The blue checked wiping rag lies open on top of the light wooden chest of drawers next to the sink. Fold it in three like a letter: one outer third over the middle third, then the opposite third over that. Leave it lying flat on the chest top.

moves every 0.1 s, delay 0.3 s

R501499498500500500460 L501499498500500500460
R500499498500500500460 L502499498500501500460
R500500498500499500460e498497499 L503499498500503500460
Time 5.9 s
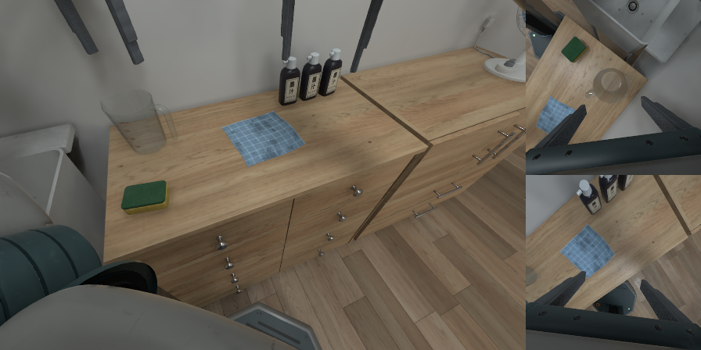C551 R530551359499600499593500462128e585515302 L416555375501600500407501538128e368525317

R498500497500498500460e498494498 L505498498500506500460
R497501495500497500460e498493498 L508498498500510500460
R494502493500495500486e499495498 L512498498500515500483
R492504493500494500500e498496498 L515499497500519500500
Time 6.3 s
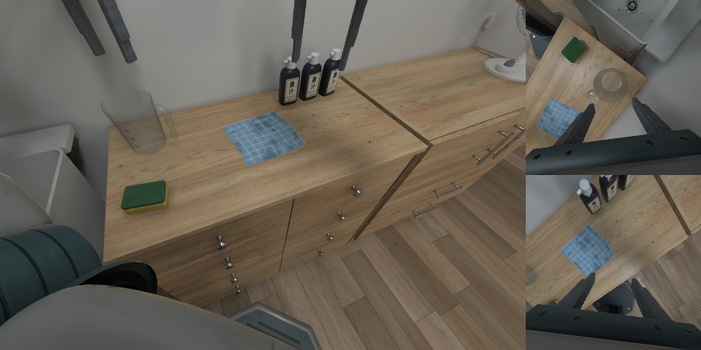C551 R527551363499600499593500463054e583513306 L414555379501600500409501541057e366525321

R490505492501492500500e497494498 L519499497500522500500
R489506491500491500500e497492497 L522499497501523500500
R487507490500490501500e496490497 L526499498501524500500
R485509489500489501500e496493498 L530500498500524500500
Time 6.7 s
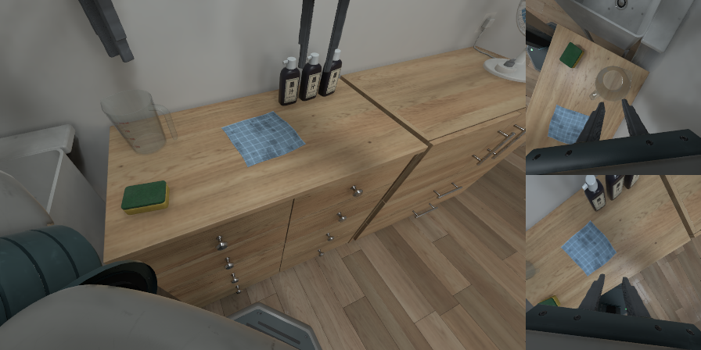C551 R527553357500600499595500469040e585511301 L421556374501600499419501558040e370524318

R483511488500488500500 L532501498500524500500
R483513488500488500500 L533502499500523500500
R482513488500488500500 L533504500500523500500
R482513489500488501500 L533504501500523499500
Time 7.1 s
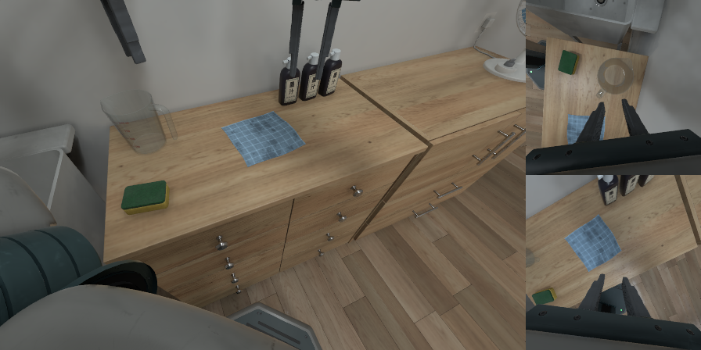C551 R522556354499600499598500480040e585508300 L429556374501600499436501577040e373522321

R482513490500488501500 L533505501500524499500
R483514491500488500500 L531506501500524499500
R483514492500488500500 L530507502500524500500e517496513
R483515492500488500500 L529508502500523500500e517496512
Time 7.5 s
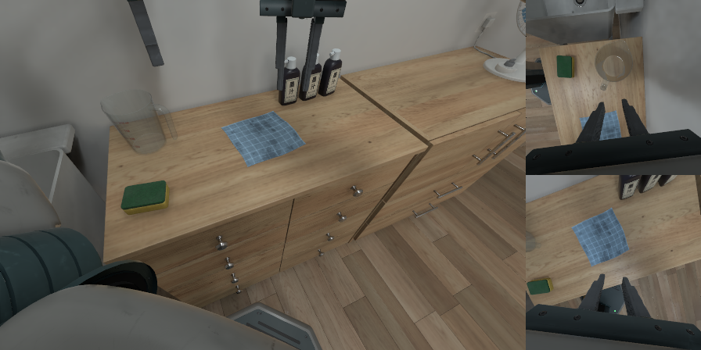C551 R515561350499600499600501497040e583511301 L441557375501600499464501593040e380520327

R483515493500488501500 L528509502501523500500
R484516494500488500500 L527510502501523500500
R484516495500487500500 L525511503500524499500
R485517496500487500500 L524513503500524499500
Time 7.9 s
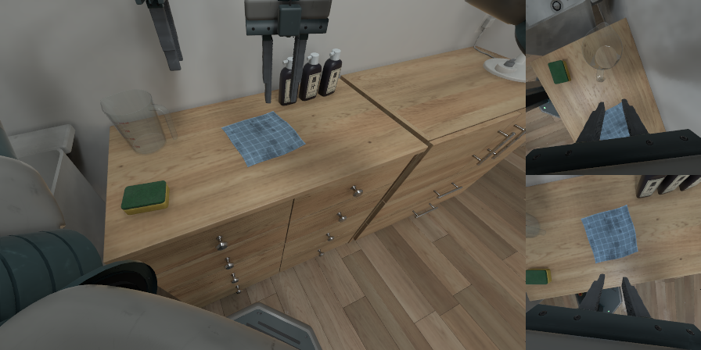C551 R509567348500600499599500511040e580514303 L451561377500600499492501600040e386518331

R486517497500488501500 L523515503500524500500
R486517498501488501500 L522515503500523500500
R486517499501488500500 L521515503500523500500e513504510
R487517499500489500500 L519517503501523499500e512504509
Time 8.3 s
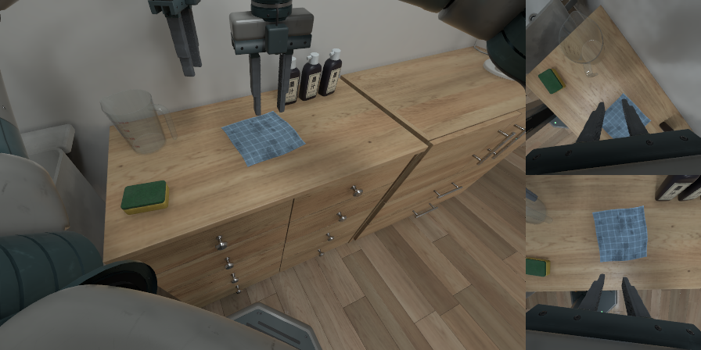C551 R501573352500600498596501526040e574518310 L457565383500600499521501598040e389519340

R487517500500490500500 L517519503501524499500
R488518501500491500500 L516521503500524500500
R488518502501492500500 L515522503500524500500
R489518504500494500500 L514524502500523500500
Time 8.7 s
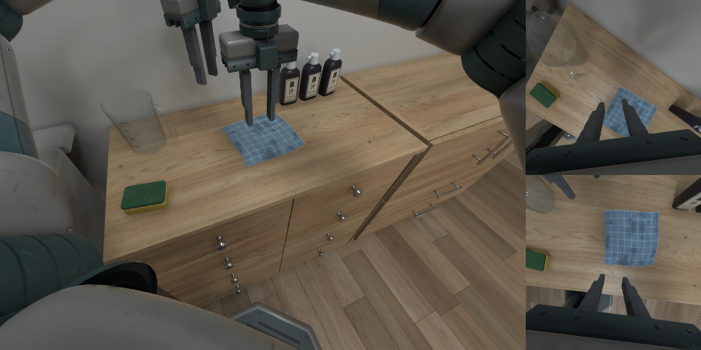C551 R499579347500600499592501539040e573522307 L466572381500600499547501588040e395521339

R490517504500496500500 L511524501501523500500
R491517504500497500500 L509525500501523500500
R493516504 L507523500500521499500
R494514505 L506523500500519499500
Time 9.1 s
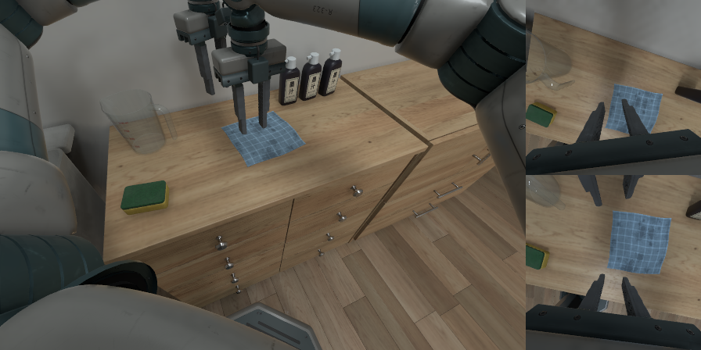C551 R492585353500600498589501546040e566526313 L469580387499600499570502571040e396525346

R495512505 L505520499500514500500e501509503
R496510505 L504518499501510500500e502507503
R497508504 L503515499500506500500e501506502
R498506503 L502513499
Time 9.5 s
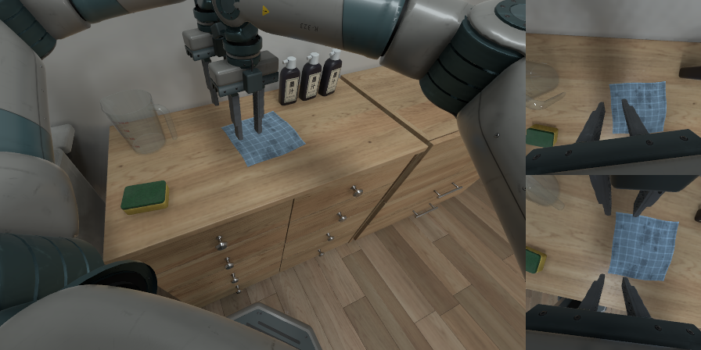C551 R490591355500600498588501548040e564530314 L471589387499600499585501553040e396529348

R499504502 L501509499
R499502501 L500505499
L500502498
hold
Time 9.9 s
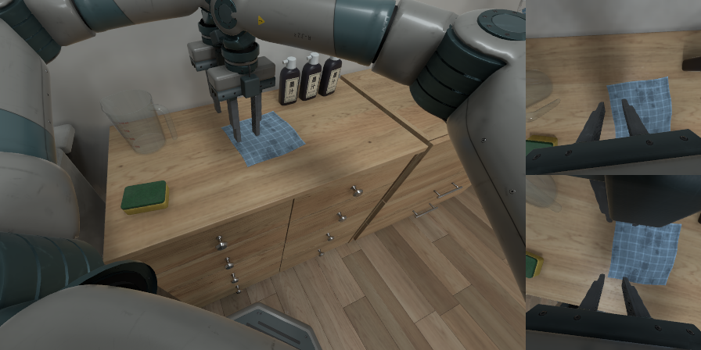C551 R491594353500600498588501548040e565532310 L474594383499600499588501548040e399531344

hold
hold
hold
hold
R501498497 L501498498
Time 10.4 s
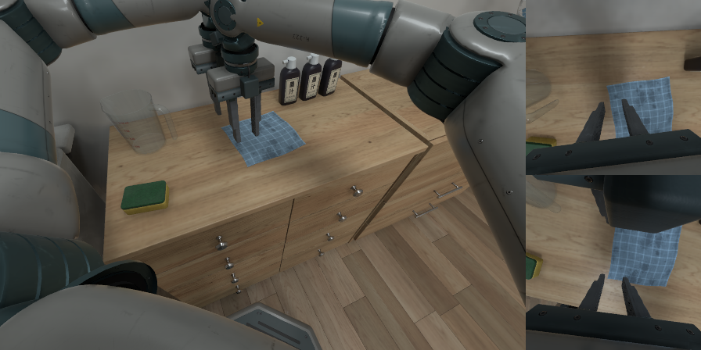C551 R491594353500600499588500548040e564532311 L474595383499600499588501548040e399531344

hold
hold
L501498498
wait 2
R501500499 L501500499
R502502499 L501502499
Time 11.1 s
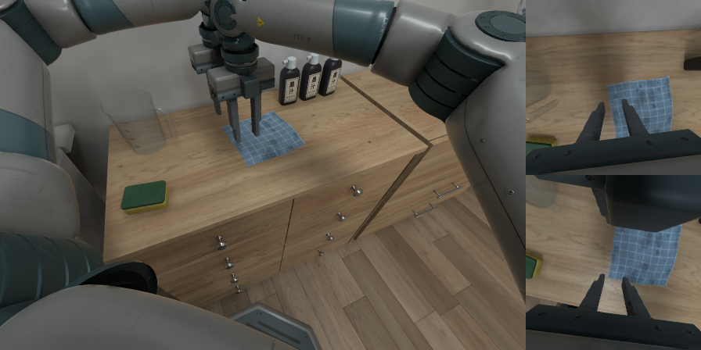C551 R491594353500600499588501548040e565532310 L474595383499600499588501548040e399531344

R502506500 L502505500
R503510500 L502509500
R503514501 L503513500
R504517501 L503517501
R504520501 L503519501
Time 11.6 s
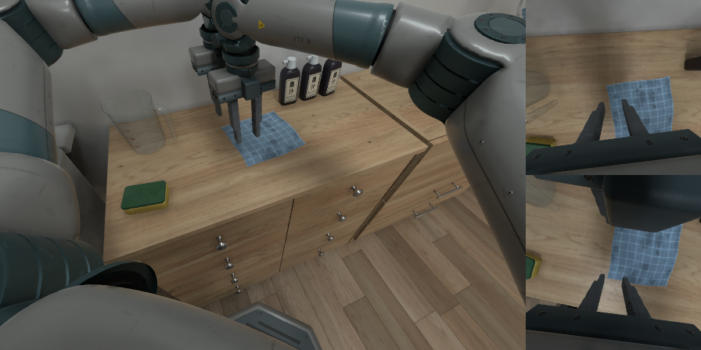C551 R491596353500600499588500548040e565533311 L474596383499600499588501548040e399532344

R504522501 L503521501
R503523501 L502522501
R503523501 L502522501
R502521501 L501521500e501509502
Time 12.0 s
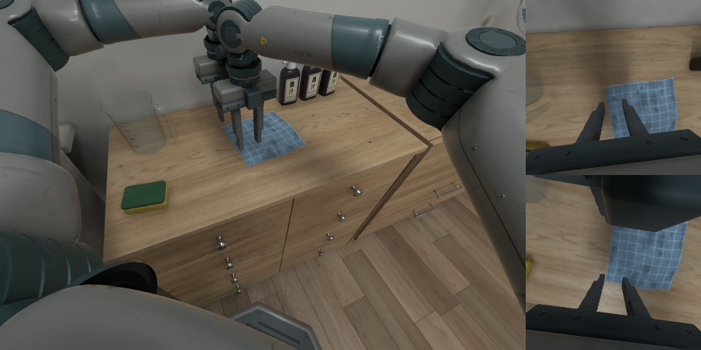C551 R492603354500600498588500548040e566537311 L475603384499600499588501548040e400535345

R502519500 L501518500e502506502
R501514499 L501515499
R500511499 L501511498
R500508499 L501508498
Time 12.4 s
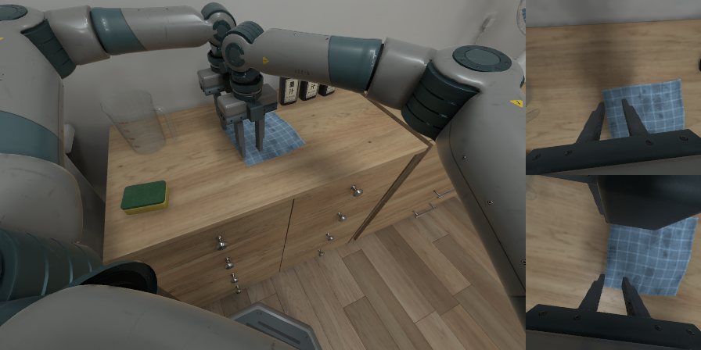C551 R493611354500600498588501548040e567542312 L476611384499600499588501548040e400538346

R501506499 L500505499
L500503499
R501501499
hold
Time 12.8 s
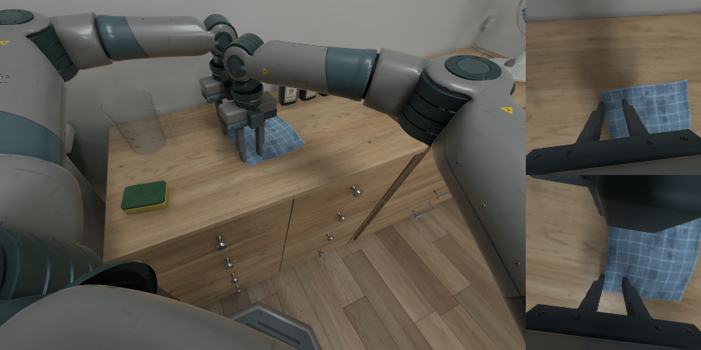C551 R493615355500600499588501548040e567544312 L476615384499600499588501548040e400540346

hold
R501501499500500500497 L500500499500500500497
hold
L501500499500500500497
R501501498500500500497
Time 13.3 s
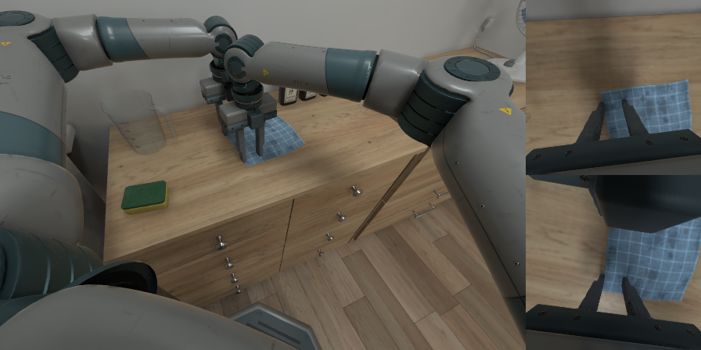C551 R493615355500600499588501548039e567544312 L476615384499600499588501548037e400540346

L501500499500500500497
R501501499500500500497
L500500499500500500497
R500501499500500500497
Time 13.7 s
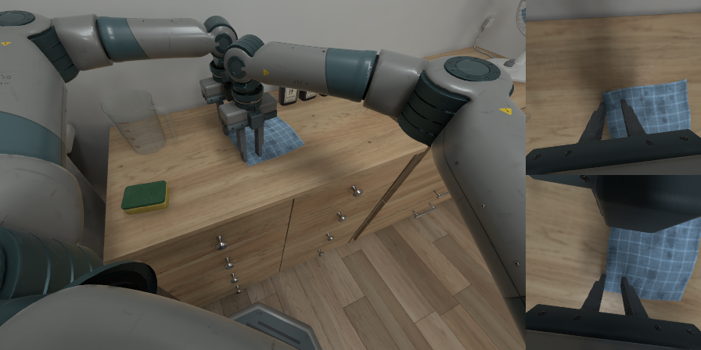C551 R493615355500600499588501548035e567544312 L476615384499600499588501548032e400540346

L500500499500500500497
R500501498500500500497
L500500499500500500497
R501501498500500500497
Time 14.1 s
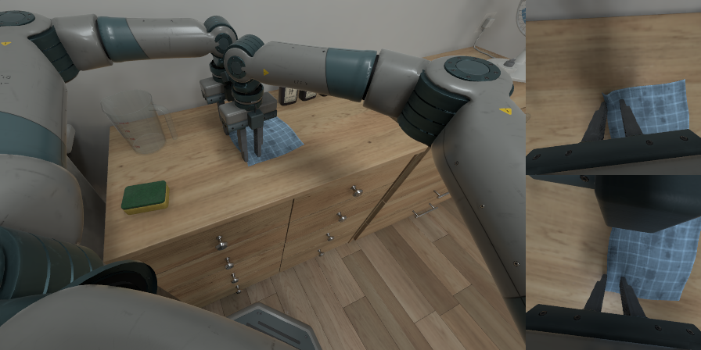C551 R493615355500600499588501548030e567544312 L476615384499600499588501548026e400540346

L501500499500500500497
R501501499500500500497
L501500499500500500497
R501501499500500500497
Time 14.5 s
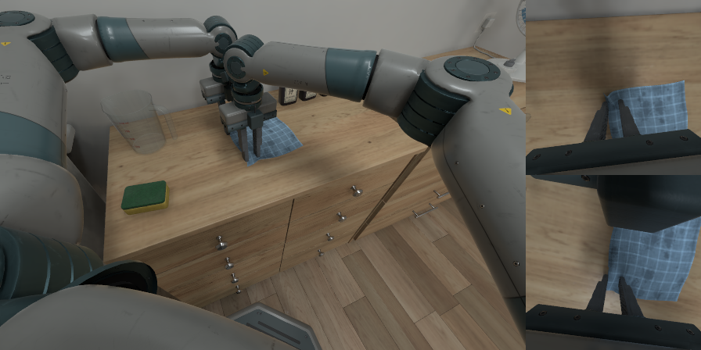C551 R493615355500600499588501548025e567544312 L476615384499600499588501548021e400540346

L500500499500500500497
R501501498500500500497
L500500499501500500497
R501501498500500500497
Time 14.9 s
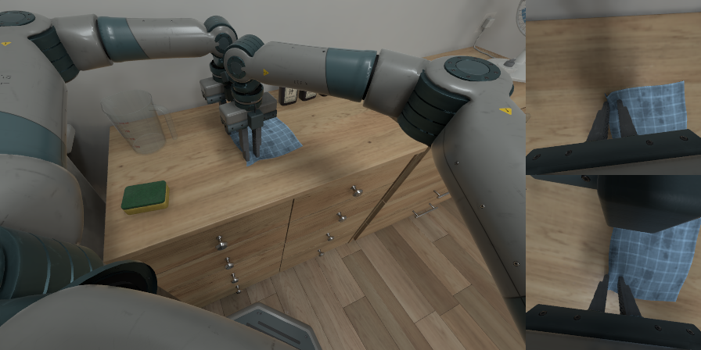C551 R493615355500600499588501548020e567544312 L476615384500600499588501548016e400540346

L500500499500500500497
R501501499500500500497
L500500499500500500497
R501501498500500500497
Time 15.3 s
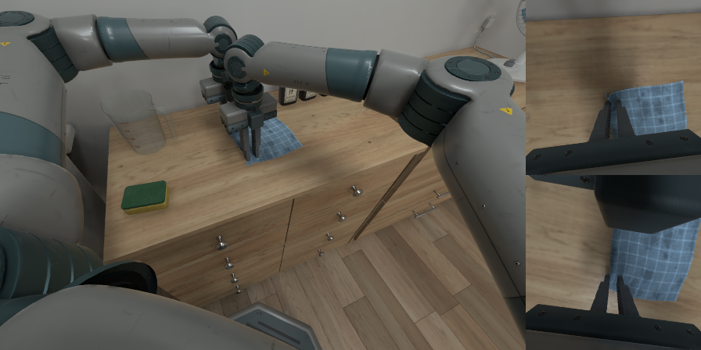C551 R493615355500600499588501548016e567544312 L476615384500600499588501548011e400540346

L500500499500500500497
hold
hold
hold
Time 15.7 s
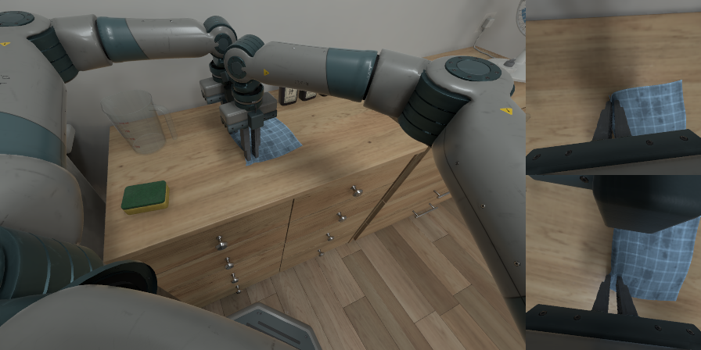C551 R493615355500600499588501548013e567544312 L476615384500600499588501548002e400540346

hold
L500500500501499501507
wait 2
L500500500500500500500
hold
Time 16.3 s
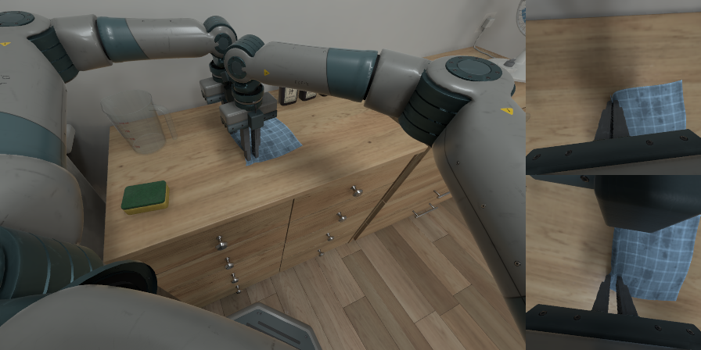C551 R493615355500600499588501548013e567544312 L476615384499600499587501549002e400540346

hold
hold
R501501498500500500495 L500500499501500500504
hold
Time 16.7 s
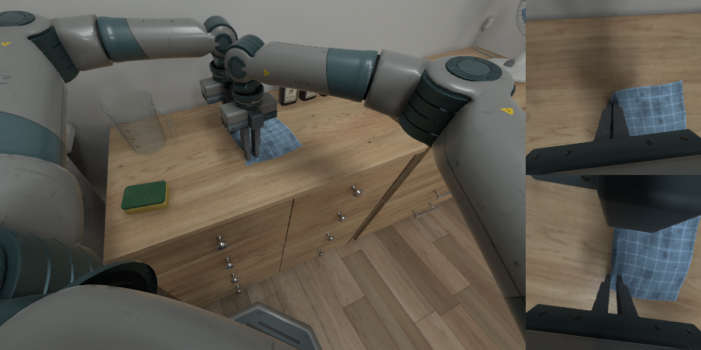C551 R493615355500600499588501548013e567544312 L476615384500600499587501548002e400540346

R501502498500500500496
hold
hold
hold
R501501499499500500497
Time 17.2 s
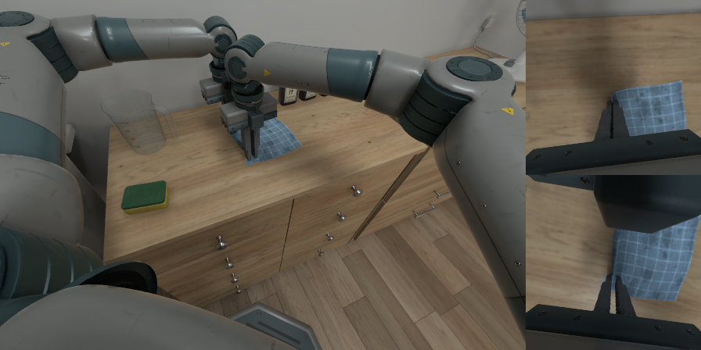C551 R493615355500600499588501548009e567544312 L476615384500600499587500548002e400540346

hold
R500502498500500500497
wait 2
R501501498 L500499500
R501499499 L500498500
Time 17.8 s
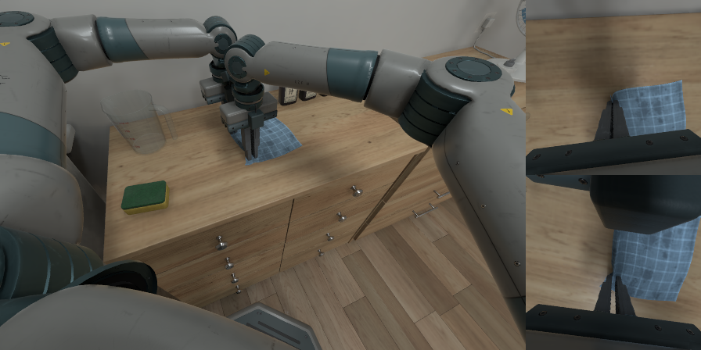C551 R493615355500600499588501548009e567544312 L476615384500600499587500548002e400540346

R501497499 L501496500
R502494499500500500497 L502493501
R503491499 L503490501
R504489500500501500497 L504488501
R504489500500500500497 L505488501
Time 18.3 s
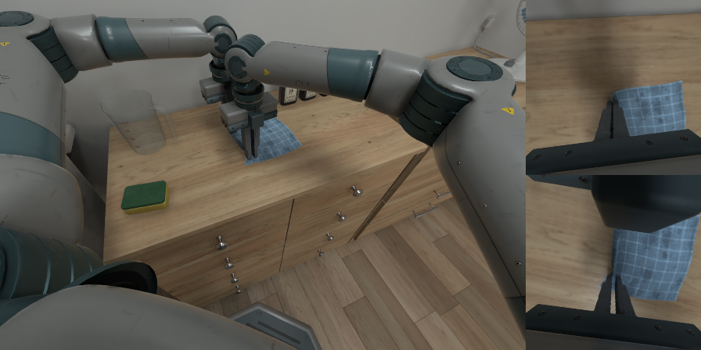C551 R493614355500600499588501548008e567544312 L476614384500600499587501548002e400540346

R505488501 L506488502
R506489501500500500500 L507489502
R507490502500500500504 L508490503
R508491503 L508492503
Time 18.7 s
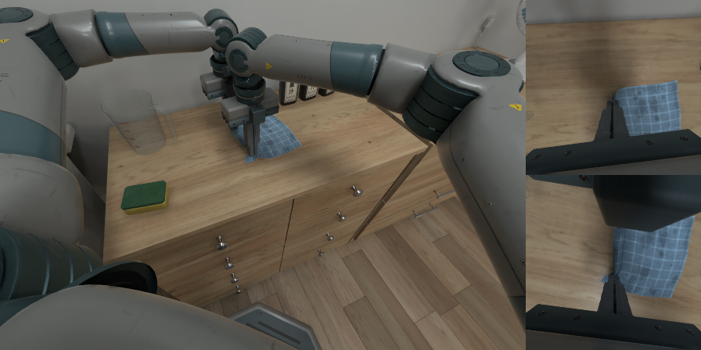C551 R494611355500600499588501548002e568542312 L477611385500600499587501549002e401539346

R508493503 L508493504
R508495502 L508495503
R507497502 L507496502
R505498501 L505497501
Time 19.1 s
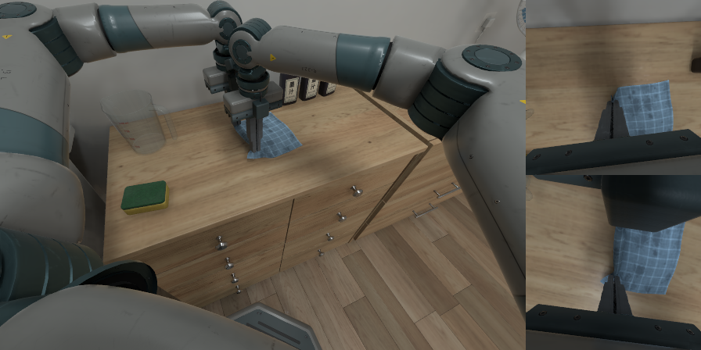C551 R496608356500600499588501548002e570540311 L480608386500600499587500549002e404537347

R503498500 L503498501
R502498499
hold
hold
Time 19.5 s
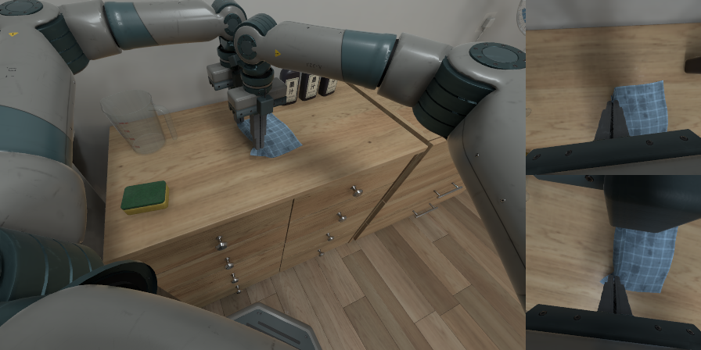C551 R498607358500600499588501548002e571540311 L482607387500600499587501548002e406537348

hold
R502499499 L501499499
R503500500 L502499499
R505500501 L505499501
R507500502 L507500502
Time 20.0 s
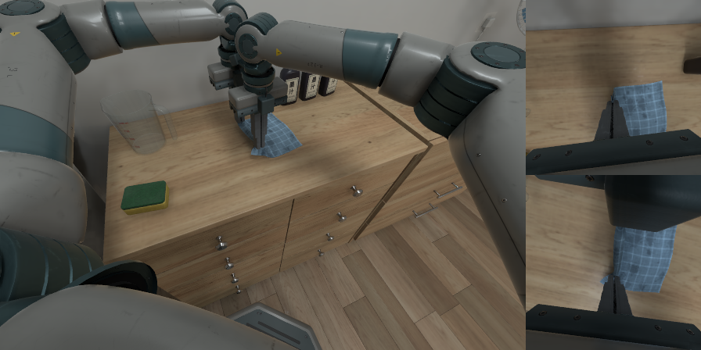C551 R499607358500600499588501548002e571540311 L482607388500600499587500548002e406537348

R508501503 L508501503
R509502504 L509501503
R510504504 L509502504
R510505504 L509504503e511500504
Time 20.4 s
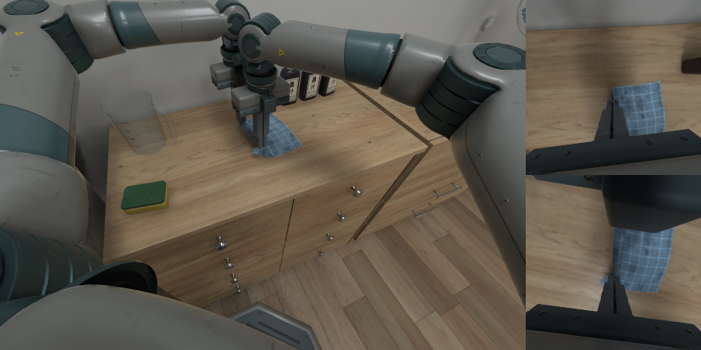C551 R501607359500600499588501548002e572540311 L484607388500600499587501548002e408537349

R509506503 L508506503
R507507503 L507507503
R506507502 L505507502500500500500
R504507501 L504507501
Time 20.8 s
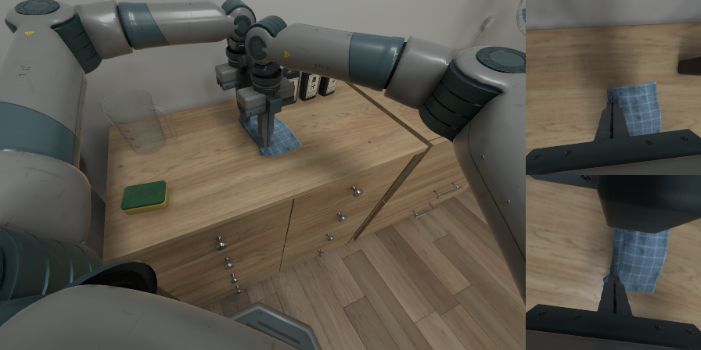C551 R504609361500600499588501548002e574541311 L487609390499600499587501548002e412537350

R503506500 L503505500
L502503500
R501501499
L500500499
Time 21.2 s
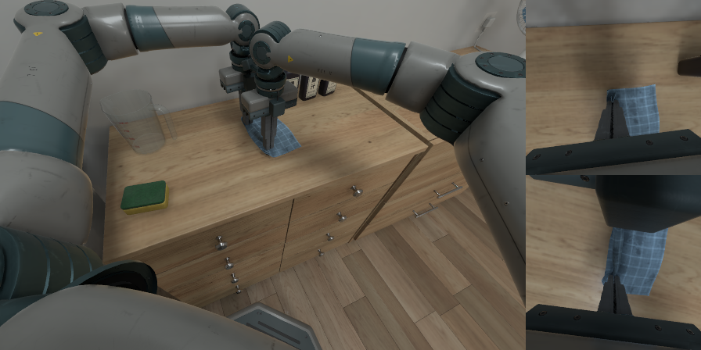C551 R503612366500600499588501548002e572543315 L486611395500600499588501548002e411538356

hold
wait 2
R500499498500500500528
hold
hold
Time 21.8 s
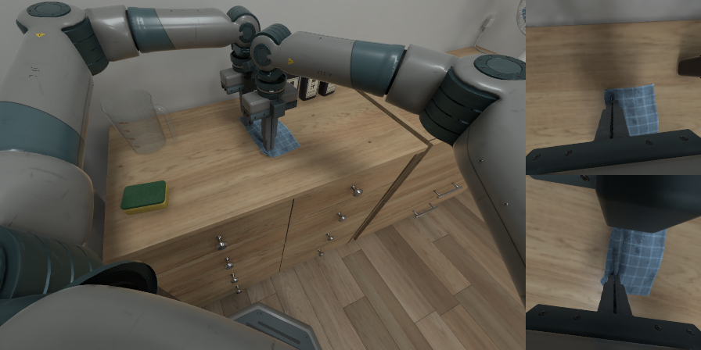C551 R503612366500600499588501548002e572543315 L486612395500600499588501548002e411538356

hold
hold
R501497499
R501494499
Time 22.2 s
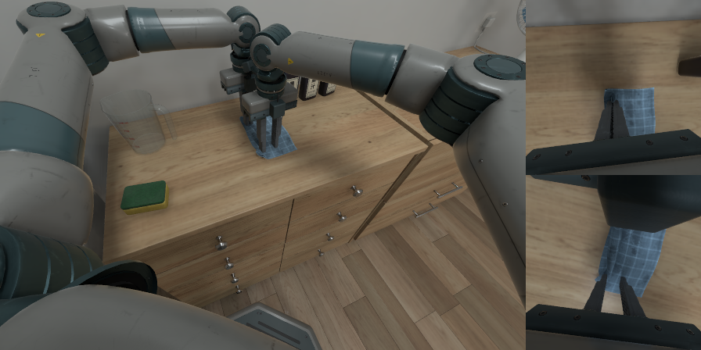C551 R503612366500600499588501548030e572543315 L486612395500600499588501548002e411538356

R502490499
R502487500
R503486500
R503485501
R504485501
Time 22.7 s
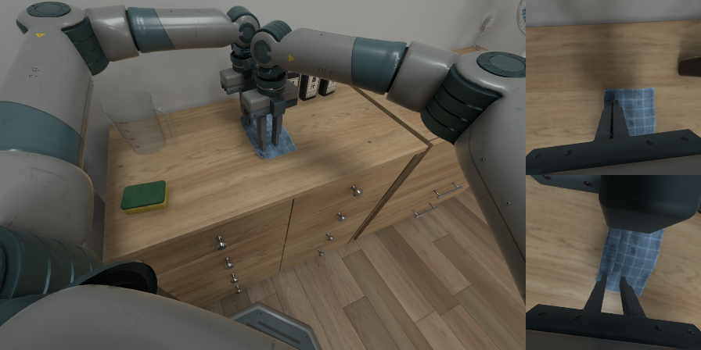C551 R503610366500600499588501548030e572542315 L486612395500600499588501548002e411538356

R505486501
R505488501
R505490501
R504493500
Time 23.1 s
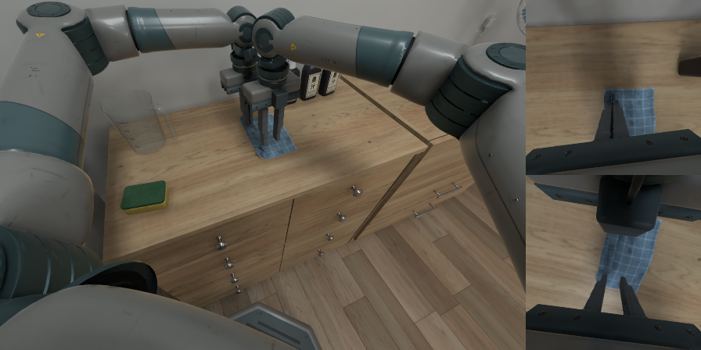C551 R504605367500600499588501548030e573539315 L486612395500600499588501548002e411538356

R503495500
hold
R501498499
hold
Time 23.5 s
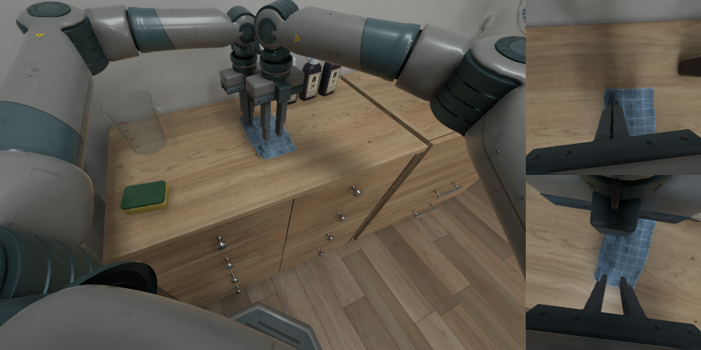C551 R506602367500600499588501548030e573538314 L486612395500600499588501548002e411538356

hold
L500499499500500500514
L500498499500500500512
L500496499
L501494499
L501492499
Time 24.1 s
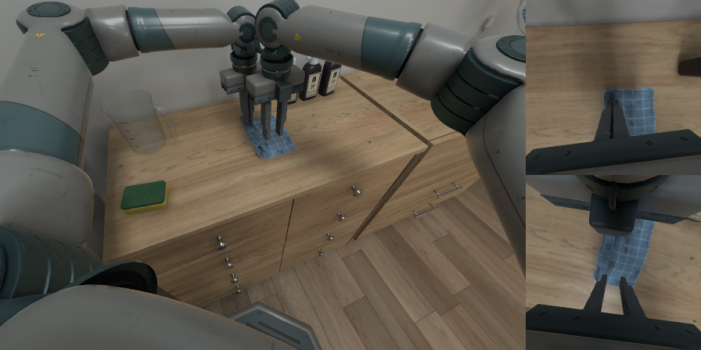C551 R506602367500600499588501548030e573537314 L486612395500600499588501548016e411538356

L501491499
L501489499
L502488499
L502488499
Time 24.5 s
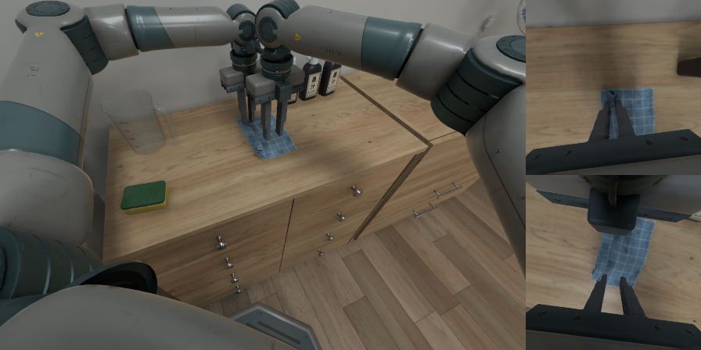C551 R506602367500600499588501548030e573537314 L486610395500600499588501548014e411537356

L502488499
L502488500
L503488500
L503490500
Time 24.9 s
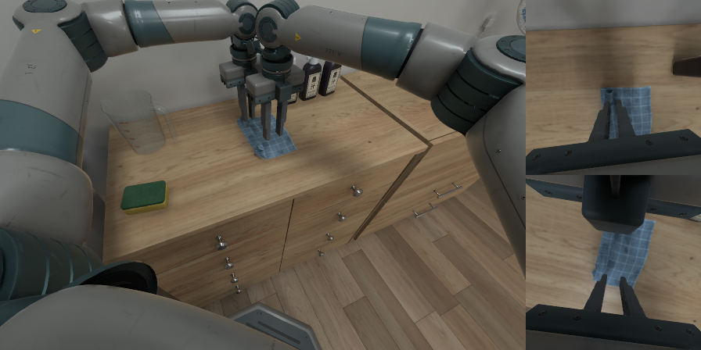C551 R506602367500600499588501548030e573537314 L486607396500600499588501548014e411536355

L503491499
L502493499
hold
hold
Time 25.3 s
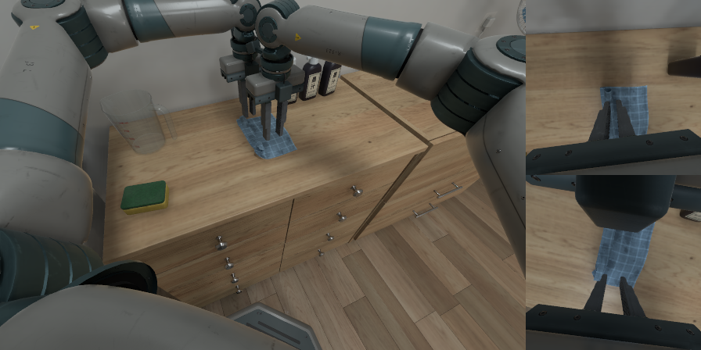C551 R506602367500600499588501548030e573537314 L487603396500600499588501548014e412534356

hold
R499499497500500500514 L499498500500500500522
R497499495 L498498501
R494498492 L495499503
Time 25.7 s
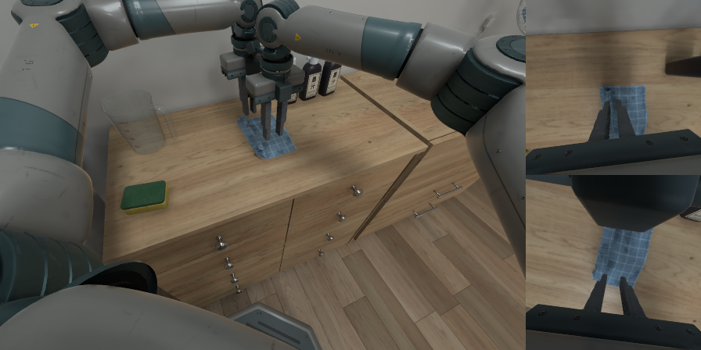C551 R506602367500600499588501548030e573537314 L488602396500600499588501548014e413534356

R492498489 L493500505
R490500487 L492502506e500499500
R490502487 L492503506e500499500
R491503488 L493505505e499502500
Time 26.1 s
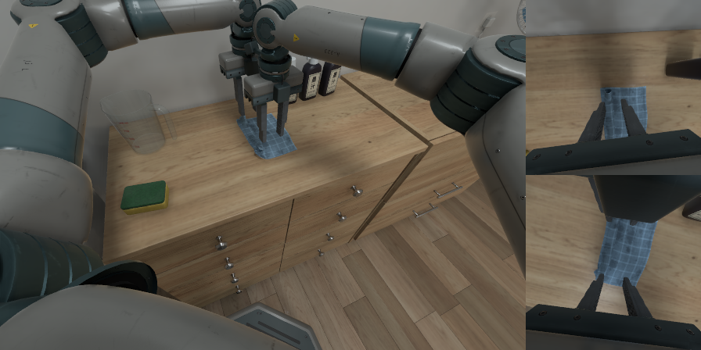C551 R504602365500600499588501548044e573537314 L486602397500600499588501548036e412534355

R493505490 L493507504e499506501
R495507492 L495510503
R497510494 L496512502
R498511496 L498513501
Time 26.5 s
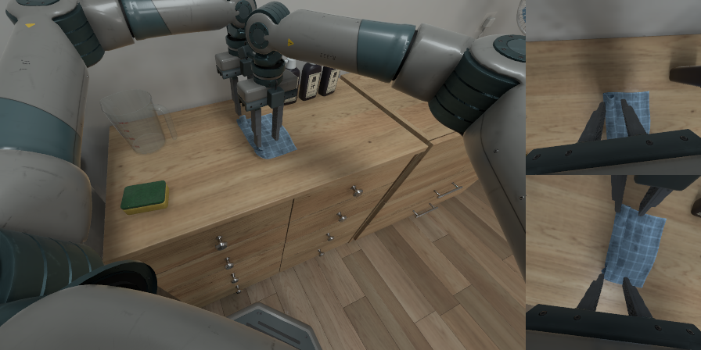C551 R501603362500600499588501548044e572538315 L483604400500600499588501548036e411534355

R499511497 L499513500
R500508498 L500510499
R501505498 L500506499
R501502498
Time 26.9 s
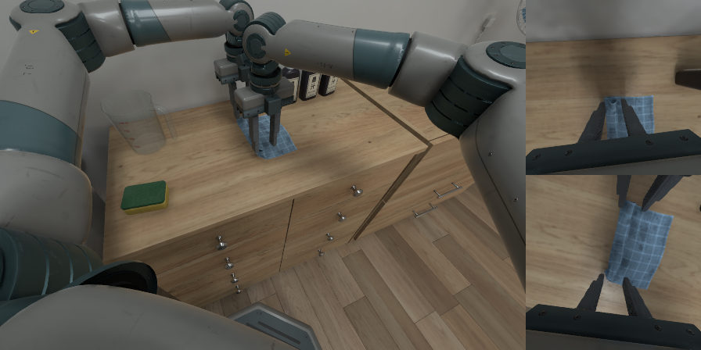C551 R502607356500600499588501548044e575539311 L484609396500600499588501548036e412537351

hold
R500500499
hold
R500499499
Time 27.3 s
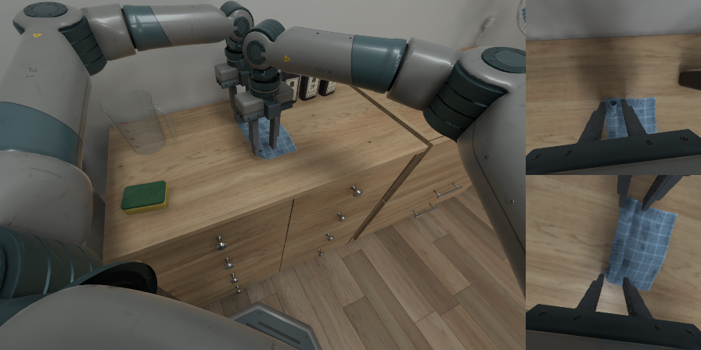C551 R502609356500600499588501548044e575541311 L484611396500600499587501548036e412538351

hold
R501498499500500500497 L501499498500500500497
hold
R500499499500500500497 L500499499500500500497
L500499499
R500499498500500500497 L500499499501500500497
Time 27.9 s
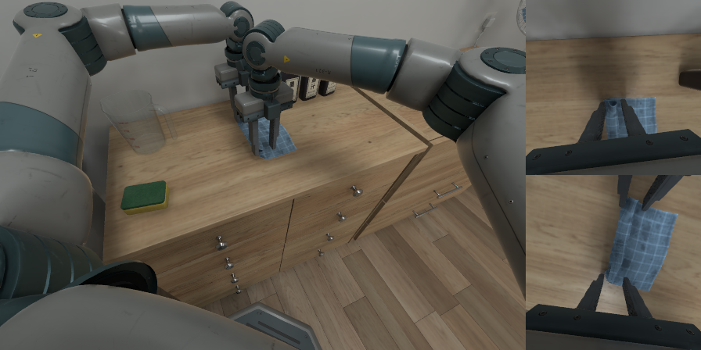C551 R502609356500600499588501548041e575541311 L484611396500600499587501548033e412538351

hold
R501499499500500500497 L501499499500500500497
R501499499
R501499499500500500497 L500499499500500501497
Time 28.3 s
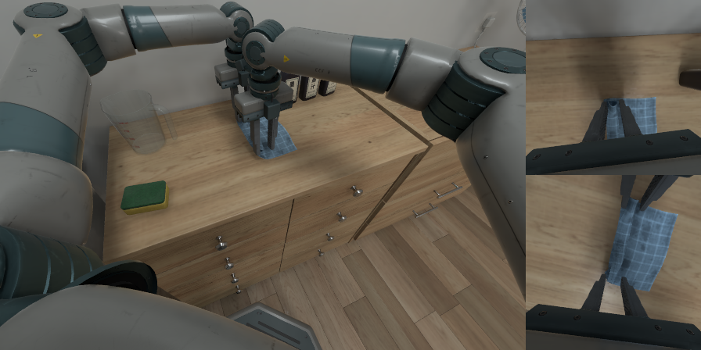C551 R502609356500600499588501548035e574541311 L484611396500600499587501548027e412538351

hold
R500499499501500500497 L500498498500500500497
L501498498
R500499499500500500497 L501498498500500500497
